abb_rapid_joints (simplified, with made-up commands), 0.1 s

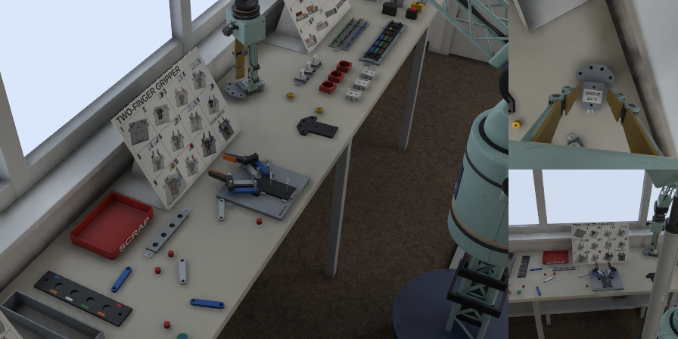R joints 11 57 84 0 39 -68, 911 -166 857, 0 0 -100, 84 -54 0, 74. Torso joints 192. Base. Camera -1 1554 2105, 35 -68 -65, -89 -46 0
MoveAbsJ [10.7,57.1,84.5,-0.1,38.5,-68.2], v10, fine, tool0;
g_MoveTo 73.9;
Set_torso [192.3];
Set_base [0.0,0.0,0.0];

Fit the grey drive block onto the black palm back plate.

MoveAbsJ [10.7,58.3,84.6,-0.1,37.1,-68.2], v150, fine, tool0;
Set_base [0.0,-0.1,0.0];
